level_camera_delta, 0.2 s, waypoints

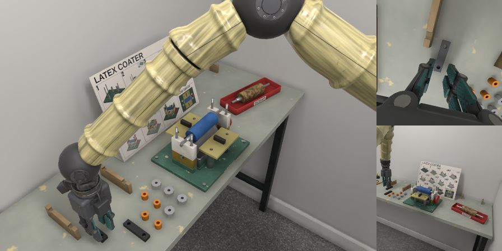R -228 740 499, 1 100 0, 61 -1 79, 30. Base. Camera 792, 0 63 77, 100 0 0

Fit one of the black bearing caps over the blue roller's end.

R486532504501500501500 B500500500
